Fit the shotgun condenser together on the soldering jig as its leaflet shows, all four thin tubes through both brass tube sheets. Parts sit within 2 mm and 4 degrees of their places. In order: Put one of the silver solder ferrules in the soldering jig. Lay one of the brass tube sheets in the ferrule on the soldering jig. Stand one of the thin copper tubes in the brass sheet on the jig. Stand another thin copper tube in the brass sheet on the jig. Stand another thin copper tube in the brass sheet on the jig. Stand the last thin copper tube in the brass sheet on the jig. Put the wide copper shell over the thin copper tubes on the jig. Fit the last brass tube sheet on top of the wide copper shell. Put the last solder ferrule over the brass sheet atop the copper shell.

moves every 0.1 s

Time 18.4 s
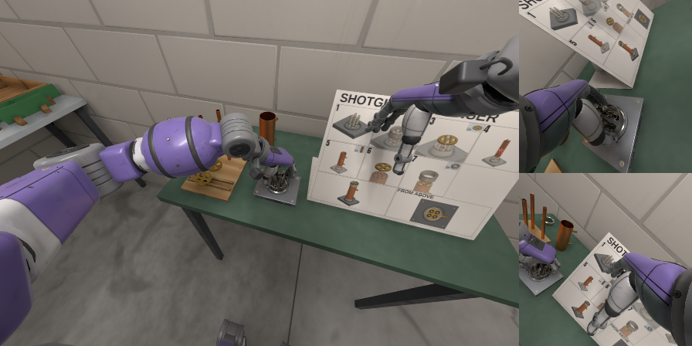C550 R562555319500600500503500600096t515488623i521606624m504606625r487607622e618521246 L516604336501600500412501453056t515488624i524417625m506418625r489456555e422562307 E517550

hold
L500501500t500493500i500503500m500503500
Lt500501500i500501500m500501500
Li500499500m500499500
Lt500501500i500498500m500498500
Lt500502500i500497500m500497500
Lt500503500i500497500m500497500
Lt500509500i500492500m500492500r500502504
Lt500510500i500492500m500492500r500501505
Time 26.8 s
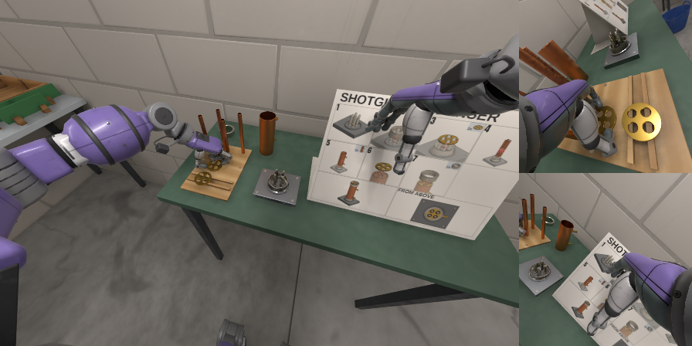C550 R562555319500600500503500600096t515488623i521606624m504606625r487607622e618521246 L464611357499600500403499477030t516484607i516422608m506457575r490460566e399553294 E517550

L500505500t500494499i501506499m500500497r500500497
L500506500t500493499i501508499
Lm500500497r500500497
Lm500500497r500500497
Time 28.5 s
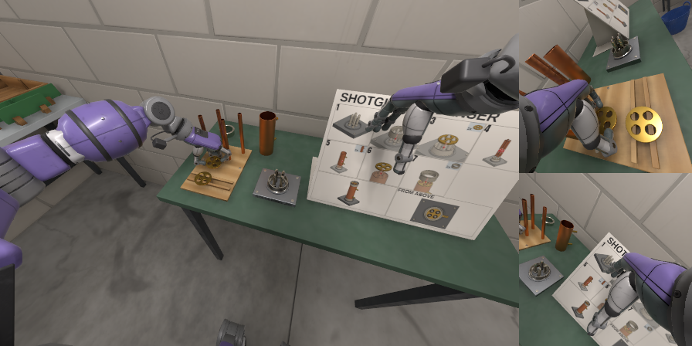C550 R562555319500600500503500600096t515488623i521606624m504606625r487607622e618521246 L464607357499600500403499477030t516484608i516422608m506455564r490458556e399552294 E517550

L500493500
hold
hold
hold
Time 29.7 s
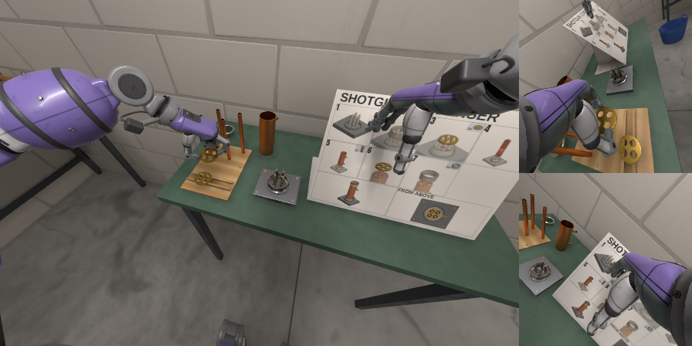C550 R562555319500600500503500600096t515488623i521606624m504606625r487607622e618521247 L469584341500600498403500476030t516484608i516422608m506455564r490458556e391542288 E517550

L532489480
L537495481498500499500
L540498483
L540499484499499498500
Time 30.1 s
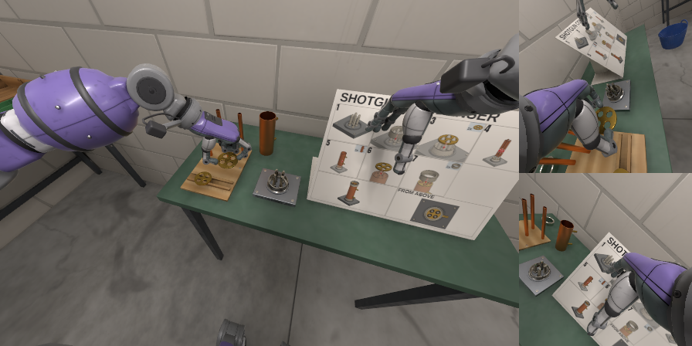C550 R562555319500600500503500600096t515488623i521606624m504606625r487607622e618521246 L484582334501600496403500476030t516484608i516422608m506455564r490458556e396544294 E517550

L539500485
L540500484499499499500
L541501486
L541503491499500499500
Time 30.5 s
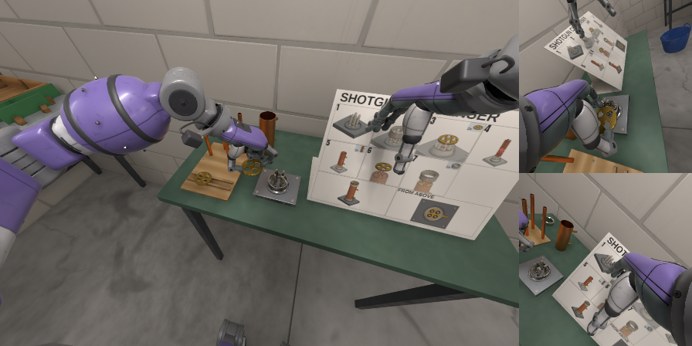C550 R562555319500600500503500600096t515488623i521606624m504606625r487607622e618521247 L500583328502600495403501474030t516484608i516422608m506455564r490458556e405550301 E517550

L540508501499500499500
L535513511499499499500
L530515515
L523515515500499499500e521507509
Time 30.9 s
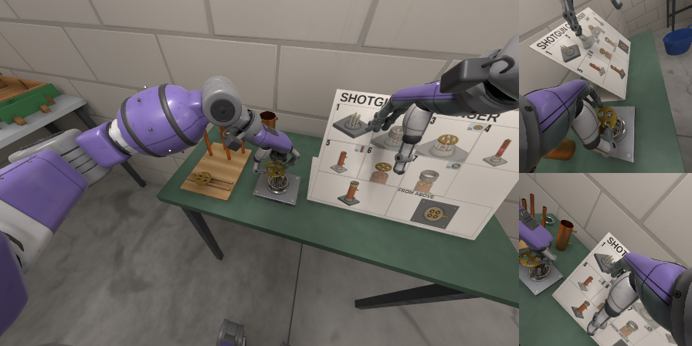C550 R562555319500600500503500600096t515488623i521606624m504606625r487607622e618521246 L514588332503600494404501474030t516484608i516422608m506455564r490458556e418556308 E517550

L515514511
L507511506
L503508502
L501505501
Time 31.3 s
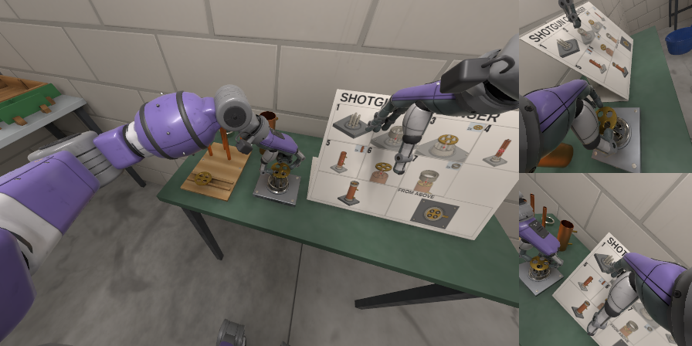C550 R562555319500600500503500600096t515488623i521606624m504606625r487607622e618521246 L517592334504600494404502473030t516484608i516422608m506455564r490458556e422557310 E517550

L500503500
hold
hold
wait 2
L499500501498500499500
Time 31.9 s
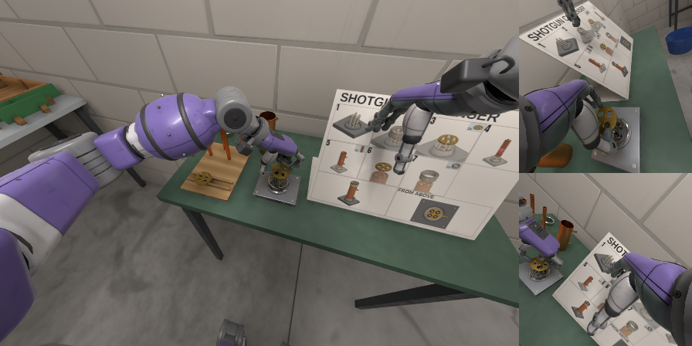C550 R562555319500600500503500600096t515488623i521606624m504606625r487607622e618521246 L517593334504600494404502473030t516484608i516422608m506455564r490458556e422558310 E517550

L499500501497500499500
L499501502496500499500
L499501502496500499500
L499501501495500499500
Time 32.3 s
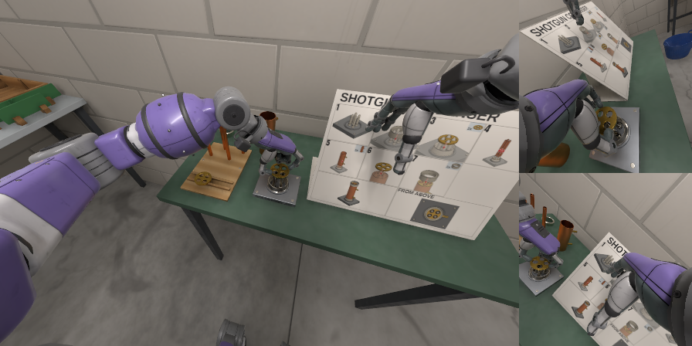C550 R562555319500600500503500600096t515488623i521606624m504606625r487607622e618521246 L517593335506599488404502473030t516484608i516422608m506455564r490458556e422558309 E517550

L499501501496499499500
L499504501
L500507500499500500500
L500510500
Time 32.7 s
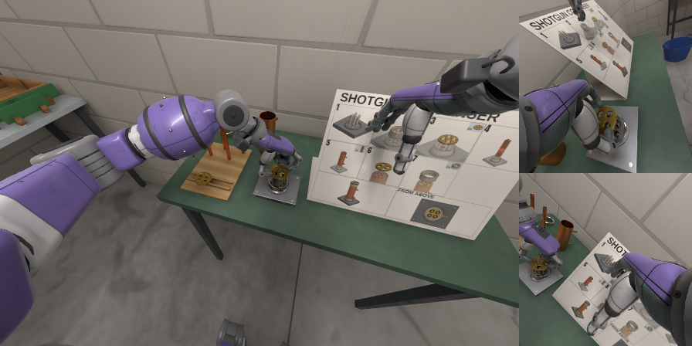C550 R562555319500600500503500600096t515488623i521606624m504606625r487607622e618521246 L517595335506599485404502472030t516484608i516422608m506455564r490458556e422559309 E517550

L500512500
L499514500
L499514500
L500511500
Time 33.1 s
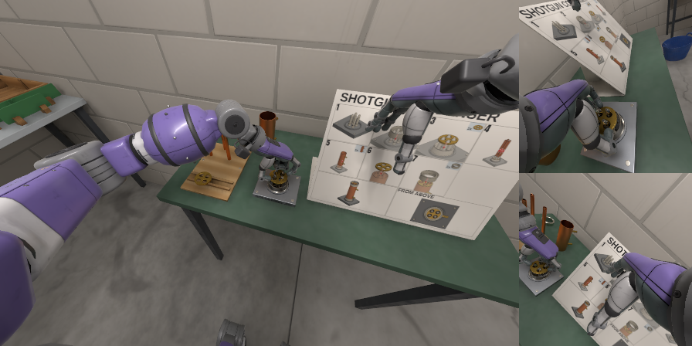C550 R562555319500600500503500600096t515488623i521606624m504606625r487607622e618521246 L517601335506599485404502472030t516484608i516422609m506455564r490458556e422561308 E517550

L500507500
L500503500
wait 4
L500502499t500496500i500504499
Lt500499500i500501500
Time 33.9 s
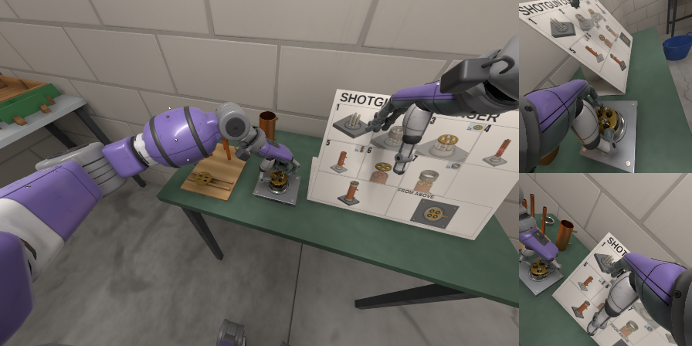C550 R562555319500600500503500600096t515488623i521606624m504606625r487607622e618521246 L517601335506599485404502472030t516484608i516422608m506455563r490458556e423562308 E517550

Lt500501501i500499502
Lt500502502i500498503
Lt500503504i500497504
Lt500503504i500497505
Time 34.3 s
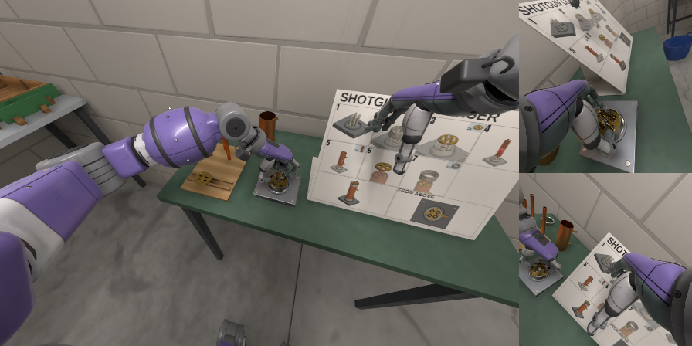C550 R562555319500600500503500600096t515488623i521606624m504606625r487607622e618521246 L517601335506599485404502472034t516487611i516420612m506455563r490458556e423562308 E517550

Lt500503504
Lt500502503
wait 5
L500501499
hold
hold
L500495499
L500485499
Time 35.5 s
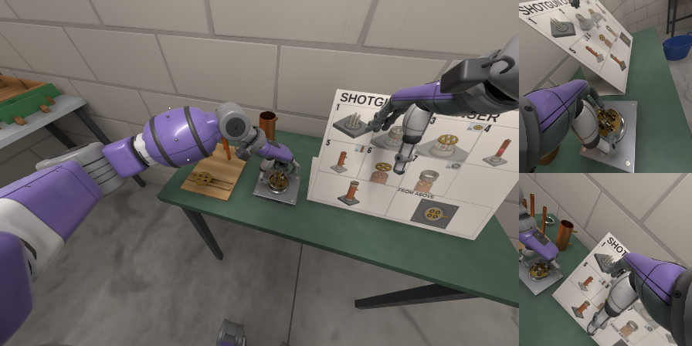C550 R562555319500600500503500600096t515488623i521606624m504606625r487607622e618521246 L517601335506599485404502472037t516489615i516418615m506455563r490458556e423562308 E517550

L499473500m500500501r500500501
L498467503t499500500i499499500m500501505r500501505
L492466511501498500500t499501500i499498500m500500506r500501506
L483470522503496500500m500500506r500501506
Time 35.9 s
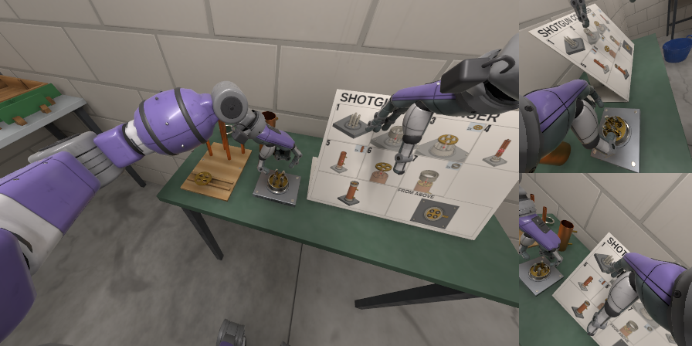C550 R562555319500600500503500600096t515488623i521606624m504606625r487607622e618521246 L516589336506599486404502472037t515489615i515418615m506456568r490459560e422557310 E517550

L475471532504495501500m500500506r500501505e488480501
L472473535504495501500r500501504
L471473537504494501500
L472475535504494501500m500500501r500500502
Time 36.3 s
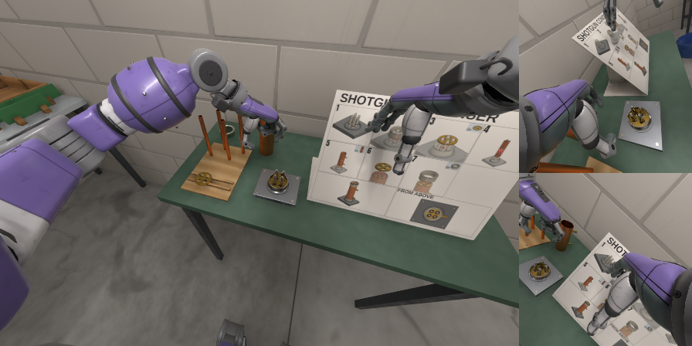C550 R562555319500600500503500600096t515488623i521606624m504606625r487607622e618521246 L505578350506599492407503465039t515490615i515416615m506456573r490460565e418550310 E517550

L472474536505494501500m500500501
L473474536505494501500
L474475534505494501500
L475475532504495501500
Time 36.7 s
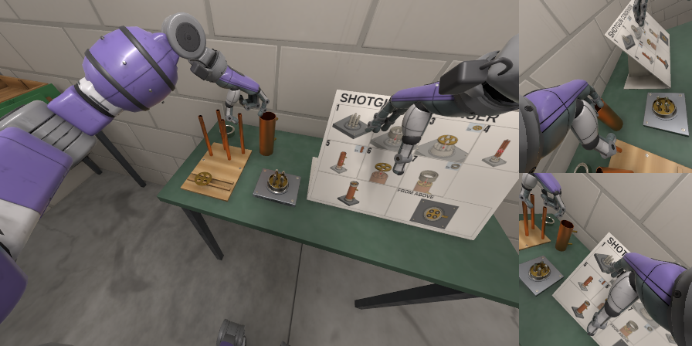C550 R562555319500600500503500600096t515488623i521606624m504606625r487607622e618521246 L493567365506600499410505457039t515490615i515416615m506456574r490460566e416544311 E517550

L480482525503496501500
L488491517502497500500
L494499509502498501500
L498503503
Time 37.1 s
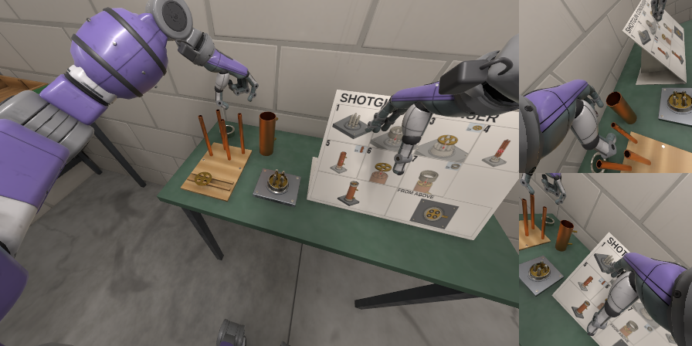C550 R562555319500600500503500600096t515488623i521606624m504606625r487607622e618521246 L487562373505600502412505453039t515490615i515416615m506456574r490460566e417542312 E517550

L500503500
hold
L500501500
hold
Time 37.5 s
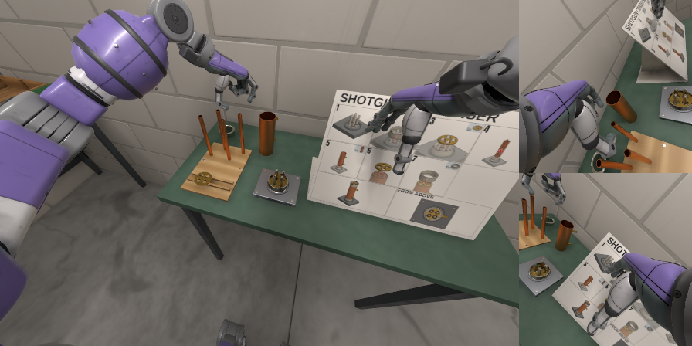C550 R562555319500600500503500600096t515488623i521606624m504606625r487607622e618521246 L487563373504600503412505453039t515490615i515416615m506456574r490460566e417542312 E517550

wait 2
Lt500501501i500499502m500500501
Lt501505505i501494506m499499512
Lt503512508i504486509m499486535
Lt500518508i505485508m499463547
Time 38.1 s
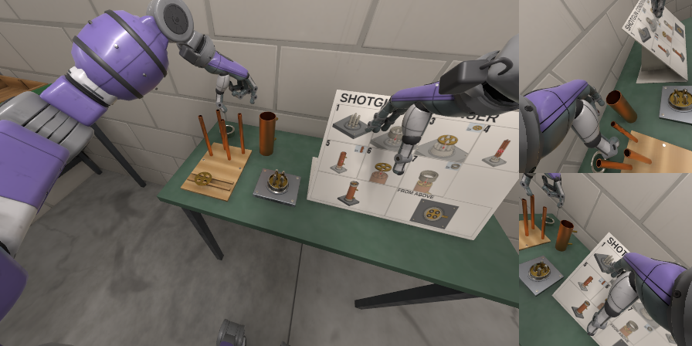C550 R562555319500600500503500600096t515488623i521606624m504606625r487607622e618521246 L487563373504600503412505453055t517498621i517405623m505452598r490460566e417542312 E517550

Lt498515504i507486503m501443537
Lt500509501i504495501m501456517
Lt499504499i504496499m501473502
Lm501488499
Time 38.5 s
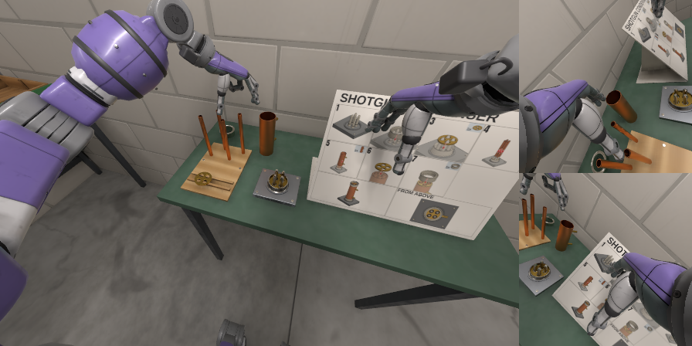C550 R562555319500600500503500600096t515488623i521606624m504606625r487607622e618521246 L487563373504600503412505453096t516511623i523395625m506399625r490460566e417542312 E517550

hold
Lt500495501i500508501m500508500
L501502500t500489501i500512501m500513500
L501503500t500485501i500512500m500512500
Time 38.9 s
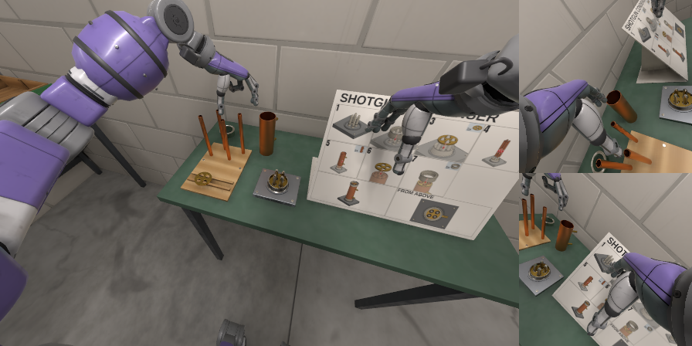C550 R562555319500600500503500600096t515488623i521606624m504606625r487607622e618521246 L487564373504600503412505453084t515504624i524404626m506405625r490460566e417542312 E517550

L501504499t500487500i500511500m500511500
L500503500t500488500i500512500m500512500
L500503500t500487500i500513500m500512500
L500505500t500487500i500512500m500512500
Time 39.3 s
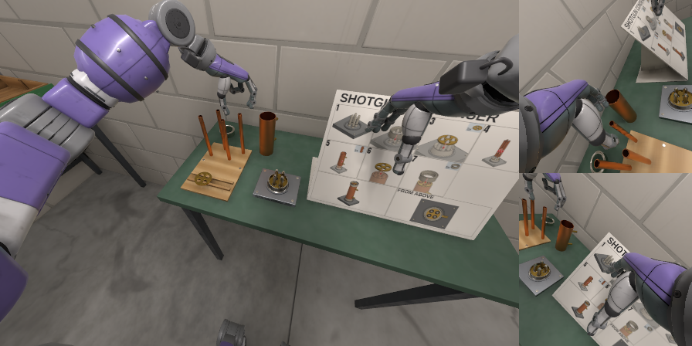C550 R562555319500600500503500600096t515488623i521606624m504606625r487607622e618521246 L488565373504600503412505453054t515488624i524419625m506419625r490460566e417543311 E517550

L501507500t500489500i500512500m500512500
L501512500t500491500i500512500m500512500
L501517499t500491500i500512500m500511500
L500517499t500491500i500505500m500505500e496504497
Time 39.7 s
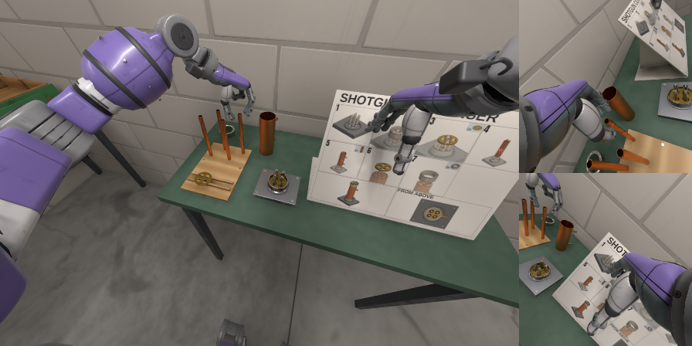C550 R562555319500600500503500600096t515488623i521606624m504606625r487607622e618521246 L488571373504600503412505453028t515476625i524433625m506433625r490460566e416545311 E517550

Lt500497500i500504500m500504500
Lt500496500
Lt500498499i500503499m500502499
Lt500493498i500504499m500504499r500500498
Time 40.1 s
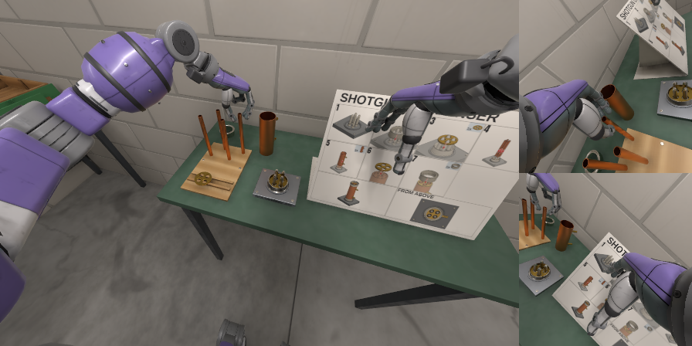C550 R562555319500600500503500600096t515488623i521606624m504606625r487607622e618521246 L488572373504600503412505453020t515472624i524436625m506436625r490460566e416545310 E517550

Lt500496500i500505500m500505500r499500500
Li500503501r500500501
Lt500499501i500503501m500504501r500500501
Lt500497500i500505500m500505500
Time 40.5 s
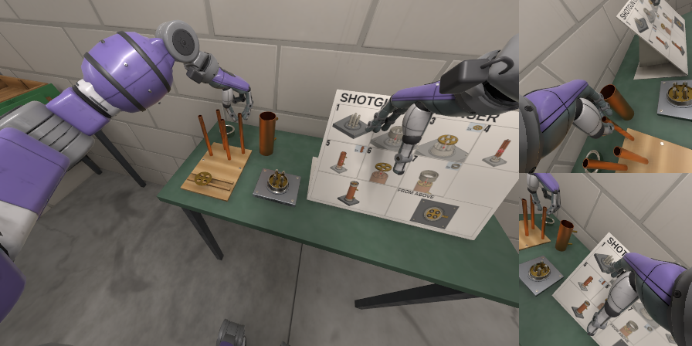C550 R562555319500600500503500600096t515488623i521606624m504606625r487607622e618521246 L488572373504600503412505453012t515468624i524441626m506441625r490460566e416545310 E517550

Lt500496500i500506500m500505500
Lt500496500i500506500m500505500
Lt500501500i500506500m500500499
Lt500495498i499502498m500503498r500500499
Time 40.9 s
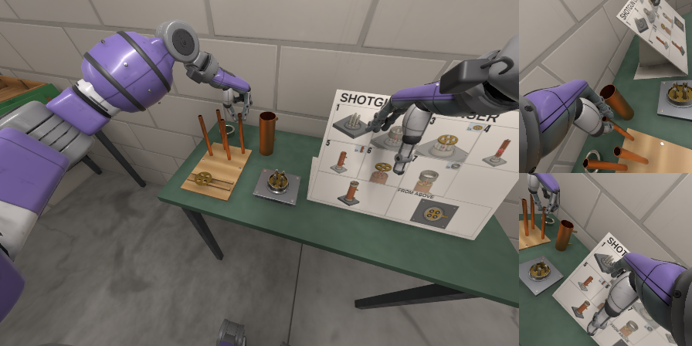C550 R562555319500600500503500600096t515488623i521606624m504606625r487607622e618521246 L488572373504600503412505453007t515467625i524447626m507444626r490460566e416545310 E517550

Lt501489496i499504497m499505497r500500497
Lt501486496m499506498
Lt501489497r500500497
Lm500507497r500500497
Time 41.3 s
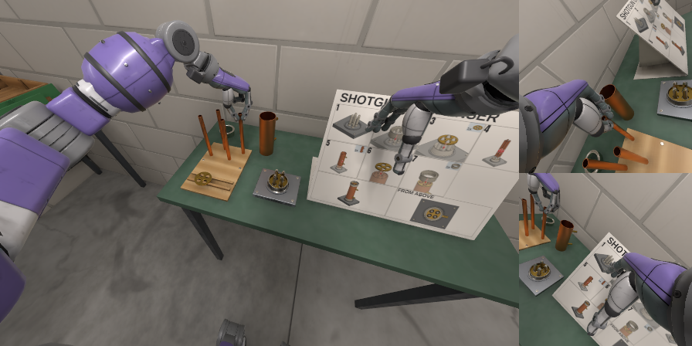C550 R562555319500600500503500600096t515488623i521606624m504606625r487607622e618521246 L488572373504600503412505453003t516464624i524448624m506443626r490460563e416545310 E517550

Lt500491497i499503499m500508496
Lr500500497
hold
L500494500t499490497r500499497
L500482499
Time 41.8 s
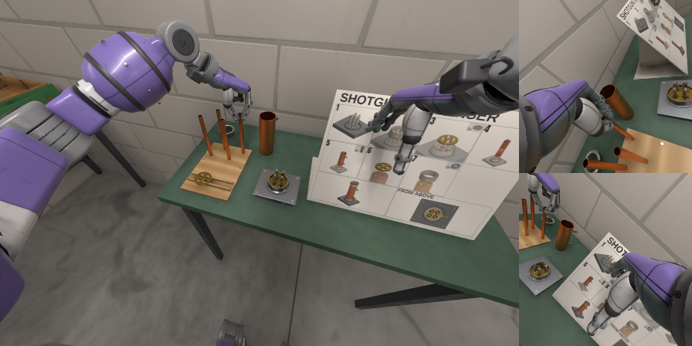C550 R562555319500600500503500600096t515488623i521606624m504606625r487607622e618521246 L488571373504600503412505453003t516464624i524448624m506444625r490459559e416545310 E517550

L502470496
L505463491r500499498
L511465482
L518473471t499488496m500508496
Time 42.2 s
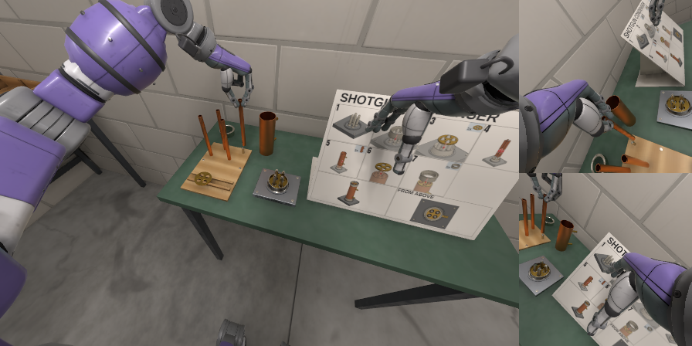C550 R562555319500600500503500600096t515488623i521606624m504606625r487607622e618521246 L490558369504600503412505453003t516464624i524448624m506444625r490458557e416540312 E517550

L524483463t499487495i499504499m500509496r500499499
L528492457t500485494m499510495
L529498456e501498501
L531500455t499486495
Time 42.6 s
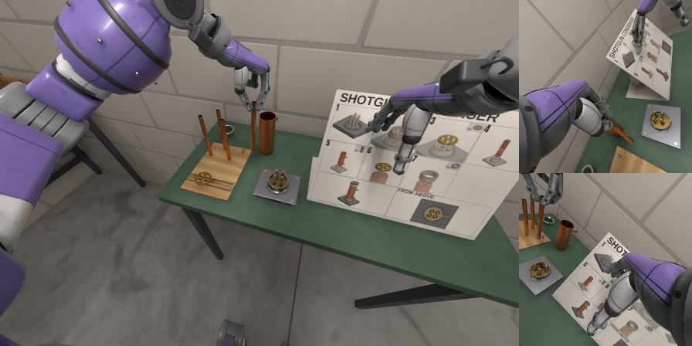C550 R562555319500600500503500600096t515488623i521606624m504606625r487607622e618521246 L501554353504600503412505453002t516463623i524448625m506444625r490457556e417539312 E517550

L529499459i499505498m500511495
L527500464
L521500471
L514500480
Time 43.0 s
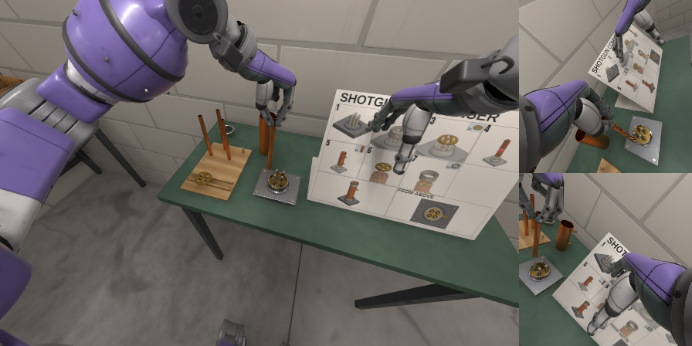C550 R562555319500600500503500600096t515488623i521606624m504606625r487607622e618521246 L512553338504600503412505453002t516463623i524449625m506444626r490457556e421539314 E517550

L508499488
L505499493
L503499496i498503499m499511494
hold
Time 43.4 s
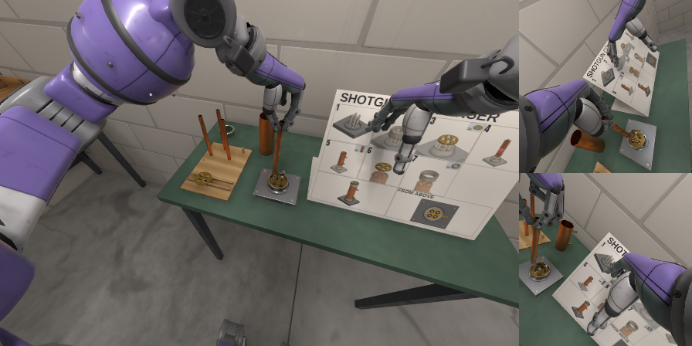C550 R562555319500600500503500600096t515488623i521606624m504606625r487607622e618521246 L514553334504600503412505453002t516463623i524449625m506444626r490457556e423539315 E517550

hold
hold
hold
hold
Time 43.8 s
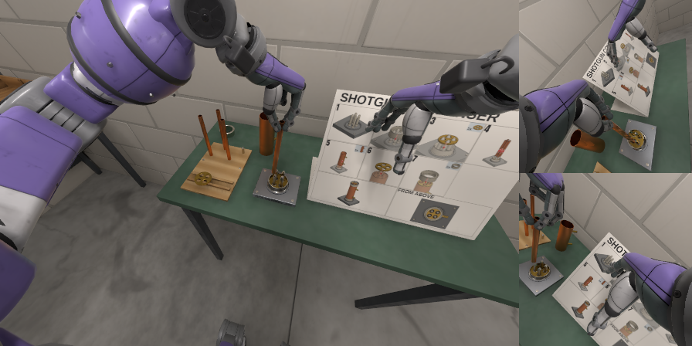C550 R562555319500600500503500600096t515488623i521606624m504606625r487607622e618521246 L514553334504600503412505453002t516463623i523448625m505444625r490457556e423539315 E517550

hold
hold
L500502500501500498500
L501504500501500497500
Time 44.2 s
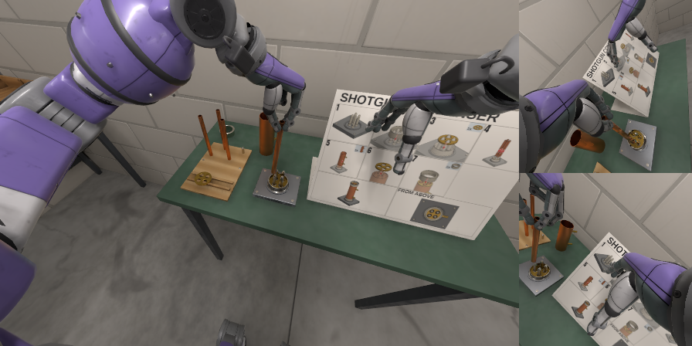C550 R562555319500600500503500600096t515488623i521606624m504606625r487607622e618521246 L514553334505600503412506453002t516463623i523448625m505444625r490457556e423539315 E517550

L501505499t498486495m500511494
L500506500
L500507500
L500509501
